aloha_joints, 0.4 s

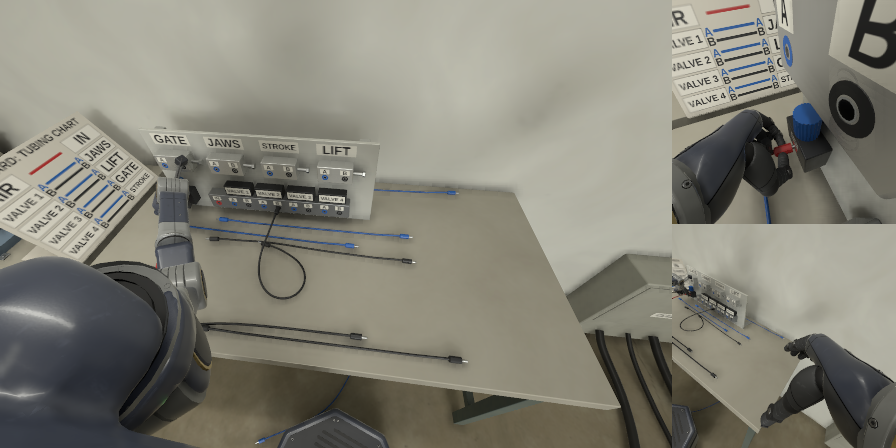R joints 84 85 -42 59 118 -111 -34, 377 -482 1271, 1 45 -90, 82 51 26, 96, tips 15 -12 123, 21 106 124, 4 106 125, -13 107 122, -28 104 102. L joints 58 51 -14 37 -14 -47 79, 464 768 898, 46 15 -87, 31 -95 0, 1, tips 15 -35 105, 19 -58 107, 6 -45 63, -10 -43 56, -22 -42 51. Torso joints 654. Base. Head 25 48. Camera 103 33 1513, 61 28 -74, 42 -91 0
[1.014, 0.882, -0.246, 0.650, -0.245, -0.821, 1.375, 0.01, 0.015, -0.035, 0.105, 0.019, -0.058, 0.107, 0.006, -0.045, 0.063, -0.010, -0.043, 0.056, -0.022, -0.042, 0.051, 1.471, 1.490, -0.733, 1.028, 2.066, -1.931, -0.588, 1.00, 0.015, -0.012, 0.123, 0.021, 0.106, 0.124, 0.004, 0.106, 0.125, -0.013, 0.107, 0.122, -0.028, 0.104, 0.102, 0.654, 0.000, 0.000, 0.000, 0.437, 0.837]

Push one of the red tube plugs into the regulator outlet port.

[0.994, 0.895, -0.248, 0.633, -0.277, -0.837, 1.430, 0.00, 0.020, -0.055, 0.093, 0.022, -0.039, 0.094, 0.006, -0.045, 0.063, -0.010, -0.043, 0.056, -0.022, -0.041, 0.051, 1.470, 1.490, -0.733, 1.026, 2.065, -1.931, -0.589, 1.00, 0.015, -0.012, 0.123, 0.021, 0.106, 0.124, 0.004, 0.106, 0.125, -0.013, 0.107, 0.122, -0.028, 0.104, 0.102, 0.654, 0.000, 0.000, 0.000, 0.436, 0.837]
